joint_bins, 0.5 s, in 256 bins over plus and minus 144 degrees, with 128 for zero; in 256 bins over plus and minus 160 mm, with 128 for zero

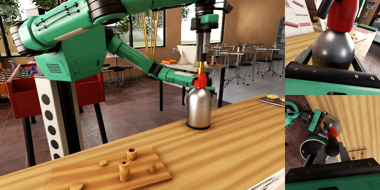R joints 102 7 -88 60 -81 99 -167, 700 -1 321, 0 0 -100, 64 -77 0, 33. L joints 51 22 -54 65 -49 58 -86, 699 -2 107, 1 -99 -14, -100 -1 0, 99. Torso joints 605. Camera 782 -759 370, -39 87 -29, 92 40 -4

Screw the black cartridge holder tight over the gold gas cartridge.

126 128 127 129 127 127 128 1 128 128 128 128 128 128 128 207 128
